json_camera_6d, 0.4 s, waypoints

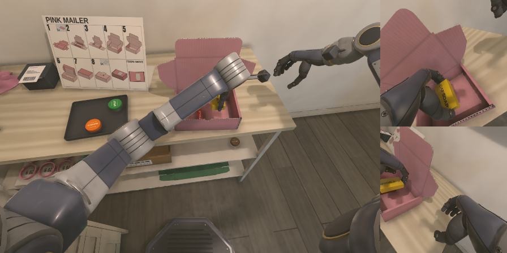R 336 -171 620, -21 56 80, -45 -78 43, 51, tips 15 14 124, 21 80 125, 4 80 125, -13 81 122, -28 83 109. L 104 -104 645, 0 57 82, 6 82 -57, 69, tips 15 -3 124, 23 -87 126, 6 -87 125, -10 -43 56, -22 -42 51. Base. Head 0 55. Camera 594, 0 -57 -82
{"right": {"position": [0.336, -0.171, 0.620], "rotation": [-0.868, 0.272, -0.414, -0.451, -0.781, 0.432], "gripper": 0.051, "thumb": [0.015, 0.014, 0.124], "index": [0.021, 0.080, 0.125], "middle": [0.004, 0.080, 0.125], "ring": [-0.013, 0.081, 0.122], "little": [-0.028, 0.083, 0.109]}, "left": {"position": [0.104, -0.104, 0.645], "rotation": [0.998, -0.048, 0.038, 0.062, 0.820, -0.569], "gripper": 0.069, "thumb": [0.015, -0.003, 0.124], "index": [0.023, -0.087, 0.126], "middle": [0.006, -0.087, 0.125], "ring": [-0.010, -0.043, 0.056], "little": [-0.022, -0.042, 0.051]}, "base": [0.000, 0.000, 0.000], "head": [0.003, 0.966]}

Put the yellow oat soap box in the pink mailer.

{"right": {"position": [0.336, -0.171, 0.620], "rotation": [-0.868, 0.272, -0.414, -0.451, -0.781, 0.432], "gripper": 0.052, "thumb": [0.015, 0.013, 0.124], "index": [0.020, 0.081, 0.125], "middle": [0.004, 0.079, 0.125], "ring": [-0.013, 0.082, 0.122], "little": [-0.028, 0.084, 0.109]}, "left": {"position": [0.145, -0.084, 0.701], "rotation": [0.998, -0.047, 0.028, 0.055, 0.824, -0.563], "gripper": 0.054, "thumb": [0.017, -0.028, 0.123], "index": [0.023, -0.074, 0.125], "middle": [0.006, -0.075, 0.124], "ring": [-0.010, -0.043, 0.056], "little": [-0.022, -0.042, 0.051]}, "base": [0.000, 0.000, 0.000], "head": [0.003, 0.966]}
